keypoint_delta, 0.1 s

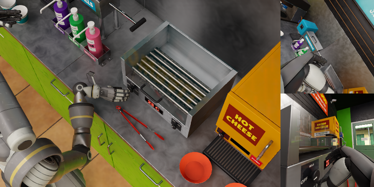R -97 1476 871, 79 51 35, 61 -53 -59, 56, tips 13 5 105, 17 73 106, 3 73 106, -11 74 102, -23 76 91. L -431 919 818, 99 9 -6, -2 -41 -91, 81, tips 13 10 103, 18 -89 104, 3 -89 105, -11 -90 102, -24 -88 86. Camera 2446, -1 87 50, 100 1 0

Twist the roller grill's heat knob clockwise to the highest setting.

R500501502499501501500503500t500500500i500500500m500500500r500499500l500499500 L499500500501500499501499499
